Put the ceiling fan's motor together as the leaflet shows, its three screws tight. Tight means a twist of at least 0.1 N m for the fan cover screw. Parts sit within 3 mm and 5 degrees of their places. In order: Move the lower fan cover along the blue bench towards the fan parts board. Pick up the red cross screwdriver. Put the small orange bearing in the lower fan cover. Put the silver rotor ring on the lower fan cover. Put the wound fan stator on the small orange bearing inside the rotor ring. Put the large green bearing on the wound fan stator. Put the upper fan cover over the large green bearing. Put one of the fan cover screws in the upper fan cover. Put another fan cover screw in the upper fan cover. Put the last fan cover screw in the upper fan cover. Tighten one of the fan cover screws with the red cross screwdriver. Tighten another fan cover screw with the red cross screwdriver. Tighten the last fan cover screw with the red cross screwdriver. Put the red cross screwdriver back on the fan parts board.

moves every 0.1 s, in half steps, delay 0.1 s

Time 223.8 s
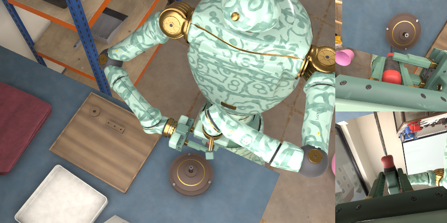C564 R525826376592505461539500592032e435821459 L525830376500600502408499539029e589775343

hold
hold
L500500500500500500525
hold
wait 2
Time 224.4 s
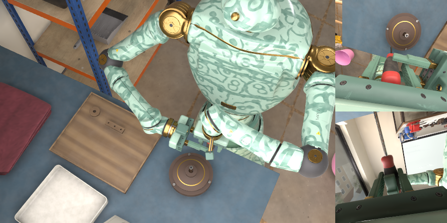C564 R525826377592505462538500592032e435821459 L525830376500600502408499539054e589775343

L501478502
L500438500
L502408499
L503400500
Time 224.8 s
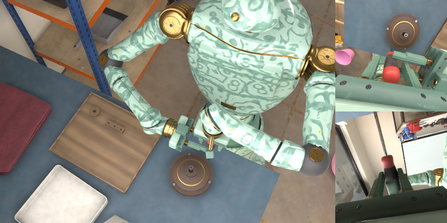C564 R525826377592505462538500592032e435821459 L525822376499600501408499539054e589766344

R487510510507502515500 L512412493499500498503
R460528523517504542500 L528432484
R436540534528504562500 L549460472500500500506
R424544543531504567500 L569490462
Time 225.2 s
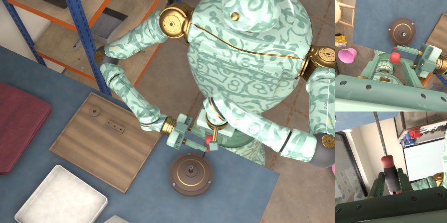C564 R519830380588526461540500592032e426806459 L529805373500600501408499539062e596755344

R417550546532506564500 L582510452502500499506
R411558551529506558500 L584516448
R409564555527504555500 L582514449499500498506
R408566558527504555500 L583512451
